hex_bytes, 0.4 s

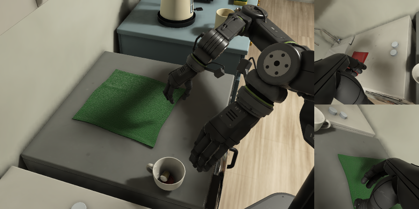R 64 638 699, -3 100 -1, -96 -3 -28, 28, tips 13 19 104, 20 60 105, 5 60 105, -8 34 55, -18 33 50. L 112 468 362, 0 100 0, 89 0 45, 81, tips 13 10 103, 18 -89 104, 3 -90 105, -11 -90 102, -24 -88 86. Camera 1586, 0 69 72, 100 0 0

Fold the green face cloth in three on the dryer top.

3686058637C27F0A4DA668008008008008008008008008008007F4805800800800801800800800800800000800800800800800800800800800800800800800800800
